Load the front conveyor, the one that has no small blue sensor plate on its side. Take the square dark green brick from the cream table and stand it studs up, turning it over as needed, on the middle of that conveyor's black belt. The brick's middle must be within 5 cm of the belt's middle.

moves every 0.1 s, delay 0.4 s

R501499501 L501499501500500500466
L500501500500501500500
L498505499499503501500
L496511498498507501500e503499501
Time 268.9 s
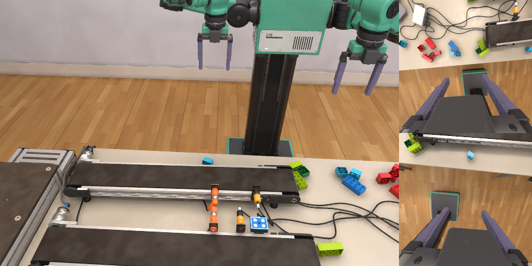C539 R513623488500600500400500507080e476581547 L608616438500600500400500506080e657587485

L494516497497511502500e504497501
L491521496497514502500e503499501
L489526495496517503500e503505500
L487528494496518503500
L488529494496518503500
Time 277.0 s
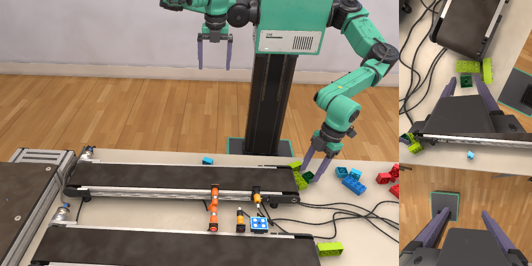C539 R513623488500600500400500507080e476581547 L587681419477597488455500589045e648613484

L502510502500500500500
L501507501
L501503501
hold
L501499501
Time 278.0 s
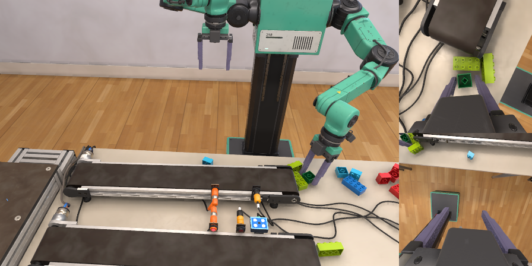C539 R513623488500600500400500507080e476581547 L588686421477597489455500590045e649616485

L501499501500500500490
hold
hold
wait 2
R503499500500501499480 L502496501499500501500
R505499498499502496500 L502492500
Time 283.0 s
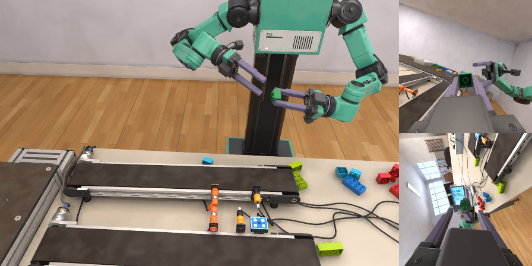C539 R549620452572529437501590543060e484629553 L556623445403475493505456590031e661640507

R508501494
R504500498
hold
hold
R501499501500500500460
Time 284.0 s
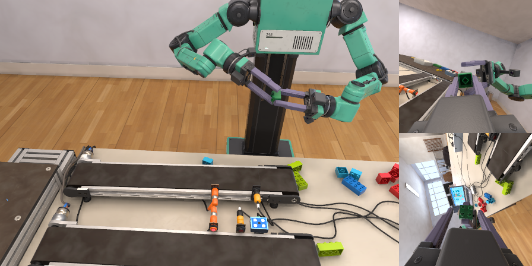C539 R558623444572530438501590544060e484628543 L556623445403475493505456590031e661640507

R501499501500500500490
hold
hold
hold
hold
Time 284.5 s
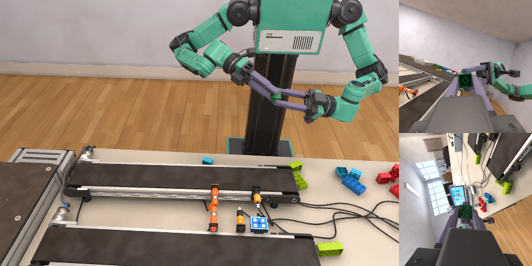C539 R558623445572530438501590544031e484628543 L556623445403475493505456590031e661640507

L500500501500500500529
R500499501 L500500502500501500500
R497499500499500501500 L503500502
R492499499499500502500 L507500502
R486500497500500505500 L513502502
R481503496500499509500 L518503502
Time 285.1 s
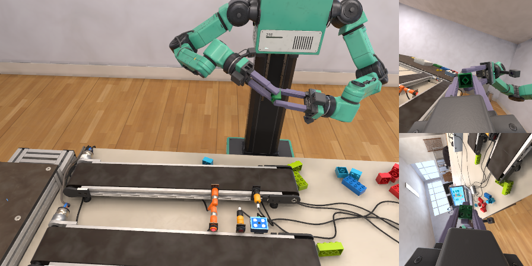C539 R558623444572530438501590544031e484628543 L556623445403475493505456590039e660640507

R476508493499499513500 L522505502e512499507
R473512490499499516500 L524505503e512498508
R472515488499499518500 L523505503e510499508
R472518488500498519500 L520504502e508500507
R472519488500498519500 L514503501e505500504
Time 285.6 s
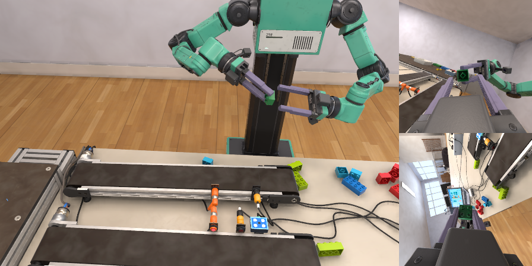C539 R552624443570535438494590543031e483626543 L561625445403475494506456590060e663640509

R471518487499499519500 L509502502
R471517488499499519500 L505500501
R471517488499499520500
R471517488499499520500
R472516488500499519500
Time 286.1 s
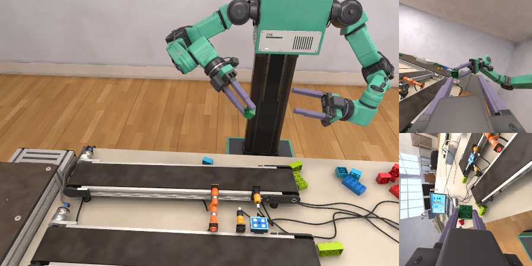C539 R537633436558555440464584541031e481621538 L572627446403475494506456590060e669640513

R472516488500499519500
R472516488499498520500
R471516488499498520500
R471515488499499519500
R471515488499499519500
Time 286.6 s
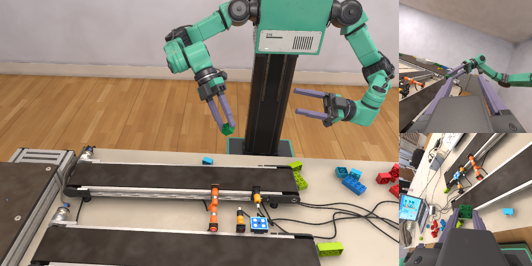C539 R521643428537571440435566538031e481618532 L573628446403475494506456590060e669640514

R471515488499499519500
R471515487499499519500
R473516487499498519500
R476518489498498517500
R480520491498499515500
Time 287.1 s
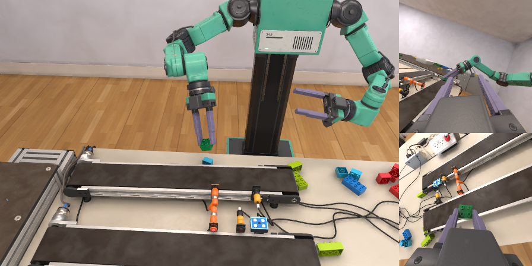C539 R505652421511579440415539535031e483617527 L573628446403475494506456590060e669640514

R484521493499499512500
R488519495499500509500
R494515497499500506500
R497509499500500504500
R499504501
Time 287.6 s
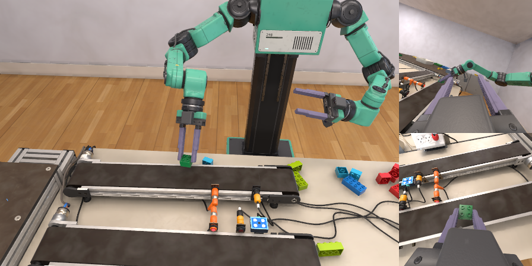C539 R490662414488578438406510531031e486618523 L573628446403475494506456590060e669640514

hold
R501499501
hold
hold
hold
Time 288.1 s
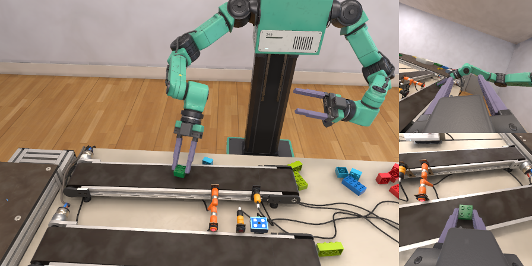C539 R486670412480576438405500531031e487620521 L573628446403475494506456590060e669640514

R500500501
R500502501
R501503501
R501503501
R500503501
R500503501
R500503501
R500499501
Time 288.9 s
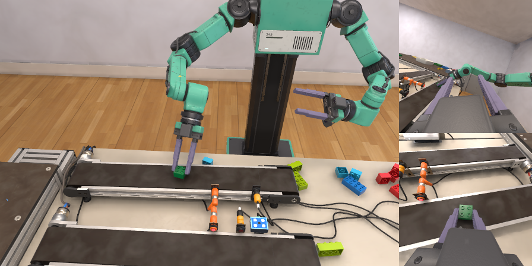C539 R486671412480576438405500531031e487620521 L573628446403475494506456590060e669640514

hold
hold
hold
hold
hold
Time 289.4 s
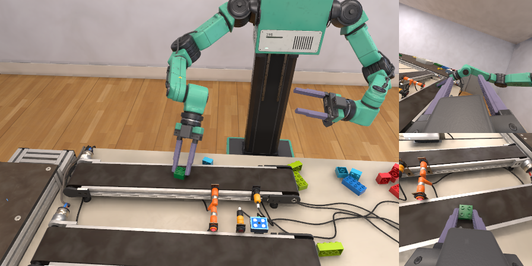C539 R486671412480576438405500531031e488621521 L573628446403475494506456590060e669640514

R501499501500500500529
hold
hold
hold
R501498501
R501492503
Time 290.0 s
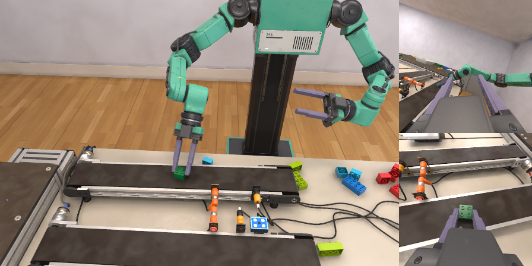C539 R486672412480576438405500531043e488621521 L573628446403475494506456590060e669640514

R502483506
R504471511
R505461515
R505457517
R506458516
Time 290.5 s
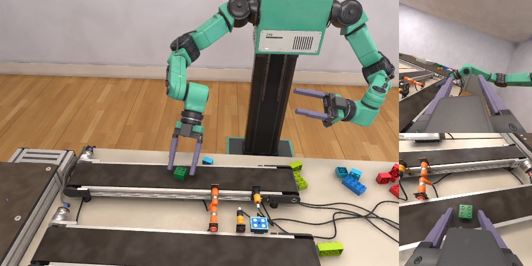C539 R486670413480576438405500531060e487620521 L573628446403475494506456590060e669640514

R504467512
R503479507
R502490504
hold
hold
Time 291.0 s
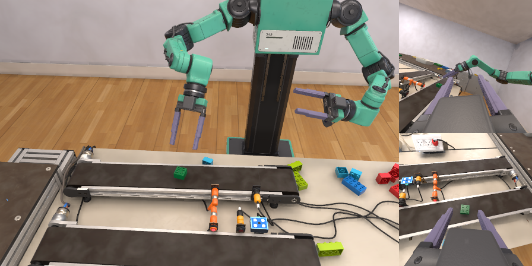C539 R489649420480575437405500531060e482613527 L573628446403475494506456590060e669640514

hold
hold
hold
hold
hold
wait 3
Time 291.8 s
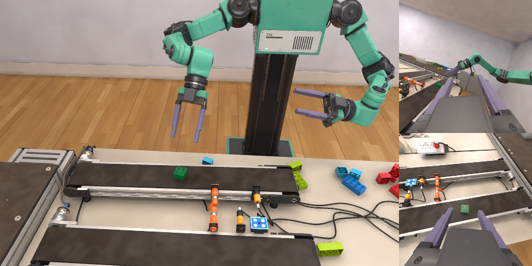C539 R489646421480576438405500531060e481611527 L573628446403475494506456590060e669640514

hold
hold
hold
hold
hold
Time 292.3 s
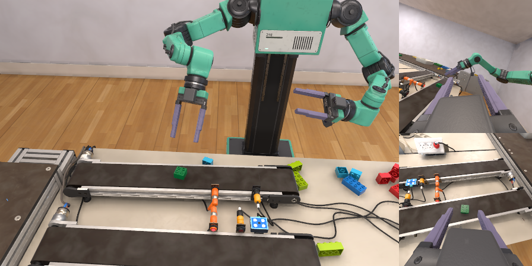C539 R489646421480576438405500531060e481611527 L573628446403475494506456590060e669640513

hold
hold
hold
hold
hold
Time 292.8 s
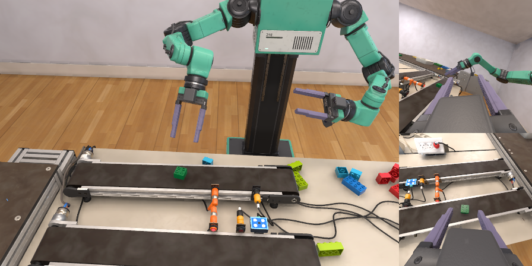C539 R489646421480576438405500531060e481611527 L573628446403475494506456590060e669640513

done
